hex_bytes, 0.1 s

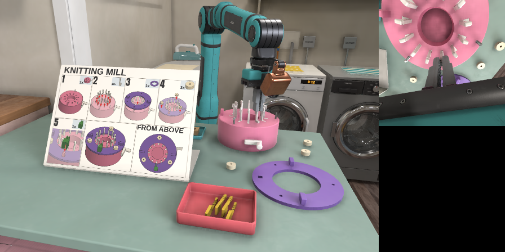R 222 263 874, 0 100 0, 95 0 32, 5. Camera 399, 0 35 94, 100 -1 0

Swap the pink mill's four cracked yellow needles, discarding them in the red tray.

80080181E800800800FFD
